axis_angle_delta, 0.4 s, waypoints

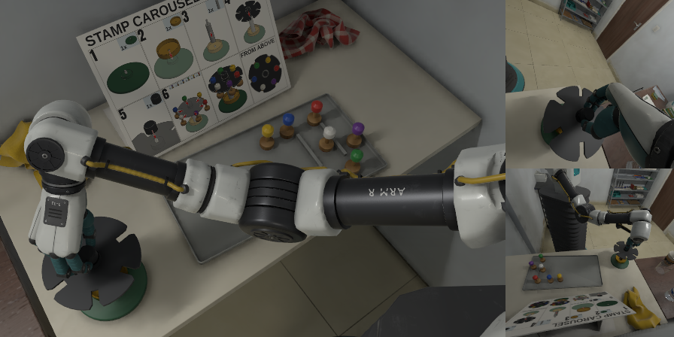R 573 -266 165, -1 0 -100, 22 98 0, 21, tips 14 30 124, 24 66 125, 6 65 124, -10 41 63, -21 39 57. Base. Camera 322 15 885, -3 -52 -85, -100 3 2

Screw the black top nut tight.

position: -0.1 0.2 0.1; rotation: -0.01 0.00 -1.00 46.7; gripper: 0.7; thumb: 0.2 1.6 -0.5; index: -0.1 -0.8 -0.2; middle: 0.0 -0.7 -0.2; ring: 0.0 0.0 -0.4; little: 0.0 0.0 -0.3
base: 0.0 0.0 0.1
